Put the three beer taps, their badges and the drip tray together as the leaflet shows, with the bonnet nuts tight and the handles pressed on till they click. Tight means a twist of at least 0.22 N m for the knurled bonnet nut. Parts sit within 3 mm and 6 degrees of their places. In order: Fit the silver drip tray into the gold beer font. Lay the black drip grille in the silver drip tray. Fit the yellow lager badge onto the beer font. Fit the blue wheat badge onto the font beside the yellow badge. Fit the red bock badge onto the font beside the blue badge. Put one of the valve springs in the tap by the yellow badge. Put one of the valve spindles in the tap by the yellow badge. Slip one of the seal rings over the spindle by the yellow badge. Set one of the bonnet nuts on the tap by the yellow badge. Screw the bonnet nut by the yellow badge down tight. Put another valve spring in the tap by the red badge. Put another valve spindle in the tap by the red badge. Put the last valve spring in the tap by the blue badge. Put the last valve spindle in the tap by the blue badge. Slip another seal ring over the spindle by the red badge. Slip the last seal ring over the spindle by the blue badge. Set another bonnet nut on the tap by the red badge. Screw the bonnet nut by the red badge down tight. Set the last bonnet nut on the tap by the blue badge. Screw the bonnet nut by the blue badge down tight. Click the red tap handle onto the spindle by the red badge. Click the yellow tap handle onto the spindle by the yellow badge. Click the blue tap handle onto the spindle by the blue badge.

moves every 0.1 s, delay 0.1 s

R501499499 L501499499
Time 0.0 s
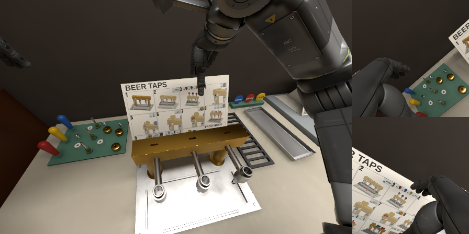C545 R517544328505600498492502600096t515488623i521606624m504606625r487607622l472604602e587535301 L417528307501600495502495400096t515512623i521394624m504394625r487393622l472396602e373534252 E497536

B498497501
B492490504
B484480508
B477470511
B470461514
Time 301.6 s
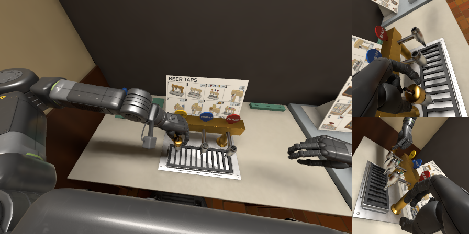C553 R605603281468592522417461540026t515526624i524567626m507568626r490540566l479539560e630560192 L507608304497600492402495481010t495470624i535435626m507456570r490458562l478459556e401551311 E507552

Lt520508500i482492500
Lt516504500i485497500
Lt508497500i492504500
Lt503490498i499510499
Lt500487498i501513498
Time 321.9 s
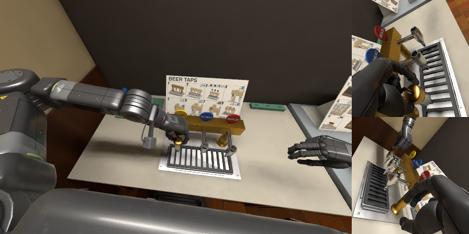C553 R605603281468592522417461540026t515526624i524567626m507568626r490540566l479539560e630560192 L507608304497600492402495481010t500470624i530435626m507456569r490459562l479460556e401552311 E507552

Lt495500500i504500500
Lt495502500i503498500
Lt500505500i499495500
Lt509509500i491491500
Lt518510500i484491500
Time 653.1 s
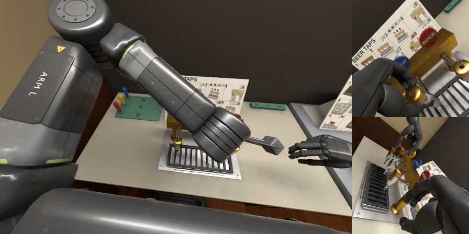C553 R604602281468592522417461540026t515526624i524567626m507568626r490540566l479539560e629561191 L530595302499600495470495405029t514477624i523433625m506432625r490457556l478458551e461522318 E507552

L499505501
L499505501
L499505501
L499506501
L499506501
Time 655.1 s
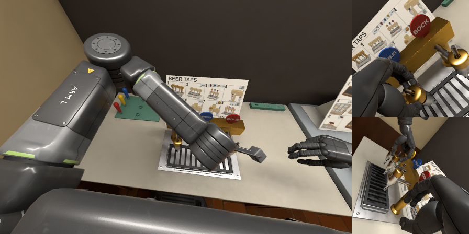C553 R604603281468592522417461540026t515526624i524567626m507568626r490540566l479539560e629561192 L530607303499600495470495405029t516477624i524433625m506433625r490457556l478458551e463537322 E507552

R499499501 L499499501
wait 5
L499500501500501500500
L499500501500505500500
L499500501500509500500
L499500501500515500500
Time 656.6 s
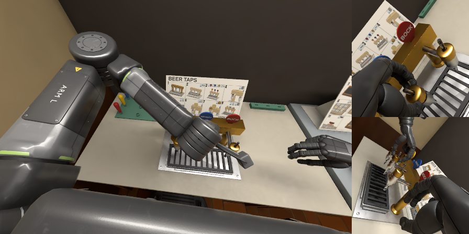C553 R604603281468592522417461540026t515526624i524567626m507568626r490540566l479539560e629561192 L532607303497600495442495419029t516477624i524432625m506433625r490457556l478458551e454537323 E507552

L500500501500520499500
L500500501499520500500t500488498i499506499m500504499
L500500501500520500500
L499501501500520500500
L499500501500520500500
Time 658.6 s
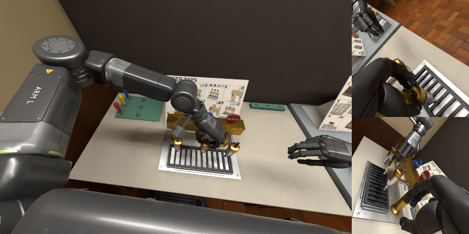C553 R604603281468592522417461540026t515526624i524567626m507568626r490540566l479539560e629561192 L535607299495600502409495541029t516477624i524432626m506433625r490457556l478458551e435540323 E507552

L500500500500520500500
L499501500500520500500
L499501500500520500500
L499500500500521500500
L499500500500520500500
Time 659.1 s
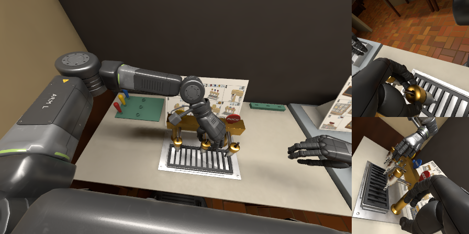C553 R604603281468592522417461540026t515526624i524567626m507568626r490540566l479539560e629561192 L535607297496600503428495569029t516476624i524432626m506433626r490457556l478458551e439548324 E507552

L499500501500519500500
L499500501500515500500
L499501500500511500500
hold
hold
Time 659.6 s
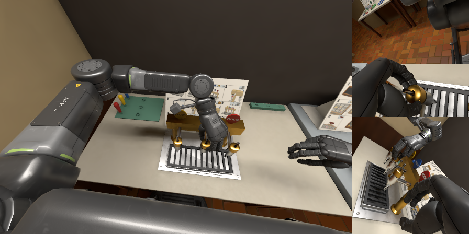C553 R604603281468592522417461540026t515526624i524567626m507568626r490540566l479539560e629561192 L534607296497600504451495587029t516476624i524432626m506433626r490457556l478458551e444553325 E507552

hold
L499499500
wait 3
Lt500492499i499505499m500503499
Lt500498500i500501500m500501500
Lt500501500i500499500m500499500
L499500501t500501500i500498500m500498500
Lt500501500i500498500m500498500
Lt500502500i500497500m500497500
Lt500506500i500493500m500492500r500501502l500501501
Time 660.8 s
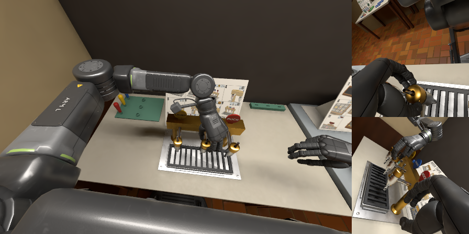C553 R604603281468592522417461540026t515526624i524567626m507568626r490540566l479539560e629561191 L534607296497600504452495588034t516479624i524430626m506430626r490457556l478458551e445553325 E507552

Li500493500
Lt500503500r500502506l500502505
Lr500501504l500501504
L499499500500498500500
L500500500500490500500r500500502l501500502
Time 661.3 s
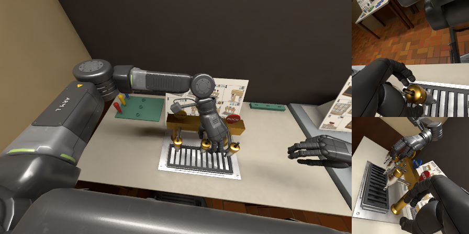C553 R604603281468592522417461540026t515526624i524567626m507568626r490540566l479539560e629561191 L534607296497600504452495587046t515484624i524422626m506423626r490459562l478460556e445553325 E507552

L500501500500480500500
L499501501500466500500r500500502l500500502e479484498
L498500501500457500500r500500502l500500502
L498498501500456500500r500500502e481460496
Re500503500 L499499499500462499500
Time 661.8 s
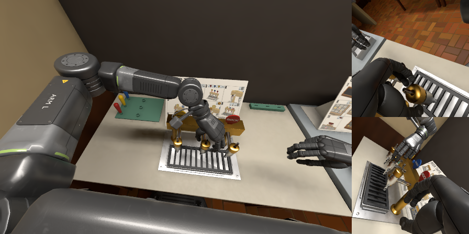C553 R604604281468592522417461540026t515526624i524567626m507568626r490540566l479539560e629561192 L535609298495600502416494554046t516484624i524422626m506423626r490459564l478460558e437548324 E507552

L499499499500465499500r500501501l500500501
L500497499500467500500e499485498
Re500500500 L498500499499467500500e497517503
L499500501499465500500e497539506
L498501502500459500500e508541506
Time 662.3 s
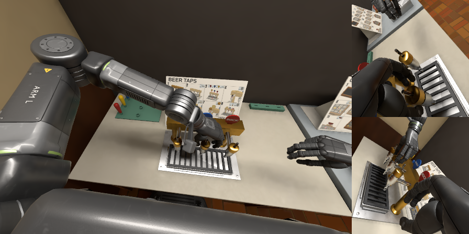C553 R604604281468592522417461540026t515526624i524567626m507568626r490540566l479539560e629560192 L535608300494600499400494499046t516484624i524422626m506423626r490460566l478460560e434537323 E507552

L500497502501452500500
R500499500 L501498501501449500500
L501499501500447500500
L500499501500447500500e555500499
L499500501501449501500
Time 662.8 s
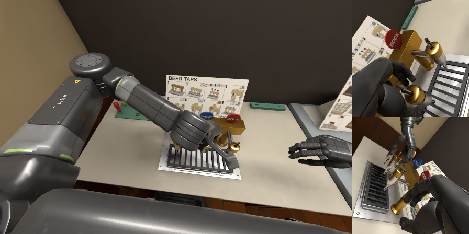C553 R604603281468592522417461540026t515526624i524567626m507568626r490540566l479539560e629560191 L533607302497600495426494433046t516484624i524422626m506423626r490460566l478460560e446549325 E507552

L499499500501462501500e544497495
L499500500501478501500
L497501501500486501500
L496503500500487501500
L497502500500491501500
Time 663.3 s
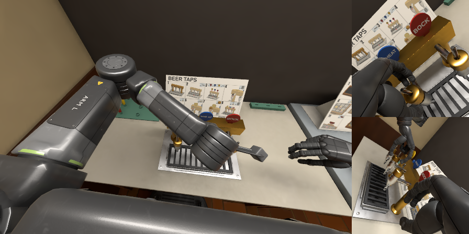C553 R604603281468592522417461540026t515526624i524567626m507568626r490540566l479539560e629560192 L530608302500600494476494403046t516484624i524422626m506423626r490460566l478460560e462549323 E507552

L498501500500496501500
hold
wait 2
L499499501t499495500i500506500m500506500
hold
Lt500495500i500506500m500506500
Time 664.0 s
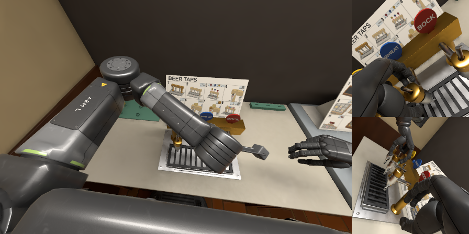C553 R604603281468592522417461540026t515526624i524567626m507568626r490540566l479539560e629560191 L529608302499600494481494402044t515483624i524424626m506424626r490460566l478460560e465550323 E507552

Lt500496500i500507500m500506500
Lt500496500i500507500m500506500
Lt500496500i499502499m500501499
Lt500499500i499504499m500502499
Lt501494499i499505499m500504499r500500499l501500499
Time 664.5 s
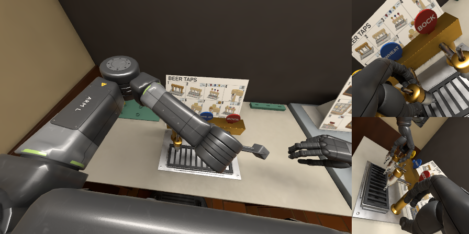C553 R604603281468592522417461540026t515526624i524567626m507568626r490540566l479539560e629560191 L530608302500600494482494402031t515477625i524431626m506431626r490460566l478460560e465550322 E507552

Lt501490498i499508499m500507498r500500497l501500497
Lt501489497i499509498
L499500500500502500500r500500497l500500497
L499500500500507500500r500500497l500500498
L499499500500515499500r500500497l500500498
L499499500500524499500r500500497l500499498
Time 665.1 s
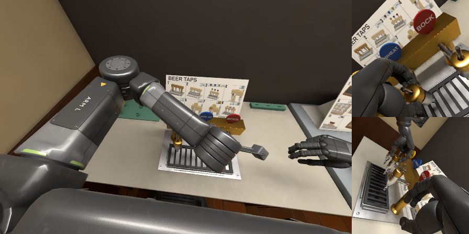C553 R604603281468592522417461540026t515526624i524567626m507568626r490540566l479539560e629560191 L530608302499600494478494403030t515476624i524432626m506432625r490460562l479460556e464550323 E507552

L499499500500530500500
L499499500500533500500r500499497l500499498e468492503
L499499500500534500500
L499499500499533499500
L499499499499533499500t500489498r499499499l500499498
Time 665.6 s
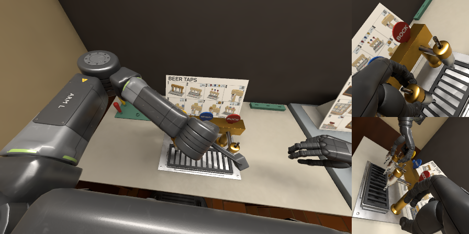C553 R604603281468592522417461540026t515526624i524567626m507568626r490540566l479539560e629560191 L532608302497600496435495424030t515476624i524432626m506432625r490459558l479459553e450547324 E507552

L499499500500533499500e471494498
L499499500500533500500
L499498500500533500500r500498499
L499499500499533500500
L499499500499533499500
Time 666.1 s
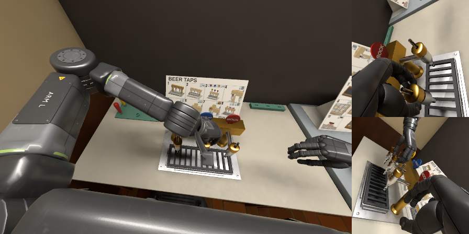C553 R604603281468592522417461540026t515526624i524567626m507568626r490540566l479539560e629560191 L534609301495600498405494470030t515476624i524432626m506432625r490458556l478458551e436545324 E507552

L499499500499532499500
L498499500500532499500
L498499500500533500500
L498499500500533500500
L498499500500533500500
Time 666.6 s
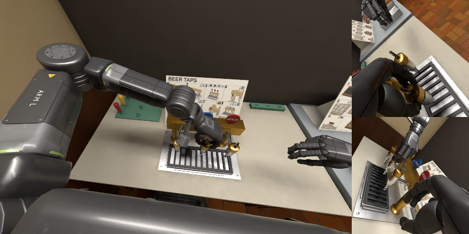C553 R604603281468592522417461540026t515526624i524567626m507568626r490540566l479539560e629560192 L535609299495600501403495525029t515476624i524432626m506432625r490457556l478458551e433543323 E507552

L498499500500533500500
L498499499500533500500
L498499499500533500500
L498499500499530500500
L498499500500524500500
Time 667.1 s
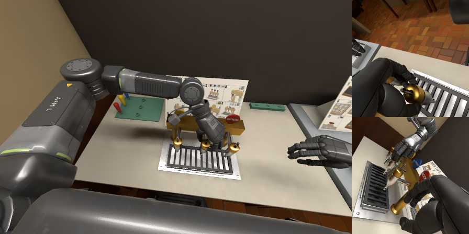C553 R604603281468592522417461540026t515526624i524567626m507568626r490540566l479539560e629560191 L534609297496600504431495572029t514476624i524432626m506432625r490457556l478458551e439552324 E507552

L498498500500516500500
hold
L498499500
hold
hold
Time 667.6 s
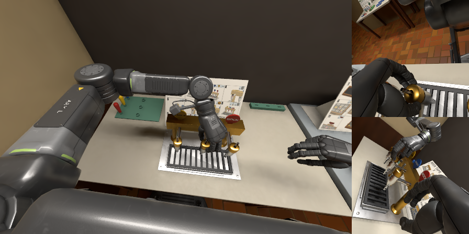C553 R604603281468592522417461540026t515526624i524567626m507568626r490540566l479539560e629560191 L534609296497600504451495587029t514476624i524432626m506432625r490457556l478458551e444556324 E507552

L499499500500500500500
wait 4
Lt503489498i499507498
hold
hold
Lt502492499i499505499m500504499
Lt500497500i500502500m500501500
Lt500501500i500499500m500499500
Lt500501500i500499500m500499500
Lt500502500i500498500m500498500
Lt500502500i500498500m500497500
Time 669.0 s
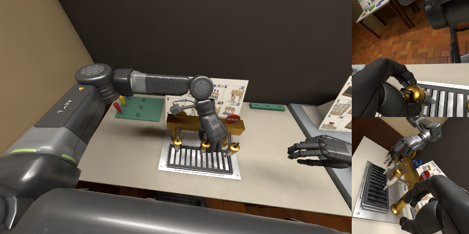C553 R604603281468592522417461540026t515526624i524567626m507568626r490540566l479539560e629560192 L534609296497600504451495587033t514478625i524431626m506431626r490457556l478458551e444556325 E507552

Lt500505500i500493500m500493500r500501501l500501501
Lt501505500i500493500m500493500r500501502
Lt501503500r500502506l501502505
Lr500501504l501501504
Ll501501506
